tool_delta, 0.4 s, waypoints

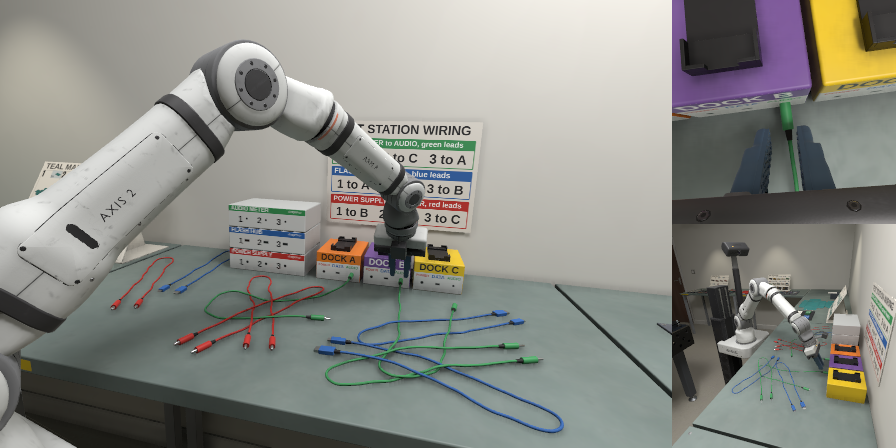R 161 266 779, 12 89 44, 96 0 -27, 21. Base. Camera 324, 1 20 98, 100 -4 0

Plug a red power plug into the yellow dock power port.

R470475454480499541503 B500500500
